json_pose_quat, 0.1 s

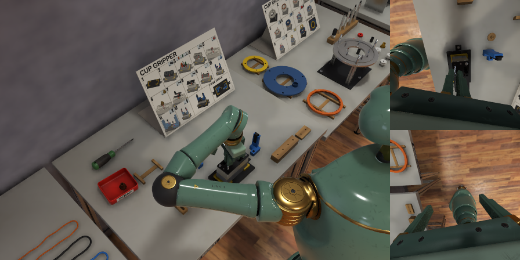R 330 -360 233, 0 0 -100, -77 -64 0, 110. L 357 299 154, 0 0 -100, 98 21 0, 8. Base. Camera -325 598 1184, 62 -17 -76, -26 -97 0
{"right": {"position": [0.330, -0.360, 0.233], "rotation": [0.000, -0.907, 0.422, 0.002], "gripper": 0.110}, "left": {"position": [0.357, 0.299, 0.154], "rotation": [0.003, 0.628, 0.779, -0.001], "gripper": 0.008}, "base": [0.000, 0.000, 0.000]}

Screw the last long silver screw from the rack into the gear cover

{"left": {"position": [0.357, 0.299, 0.152], "rotation": [-0.001, 0.627, 0.779, -0.002], "gripper": 0.000}}
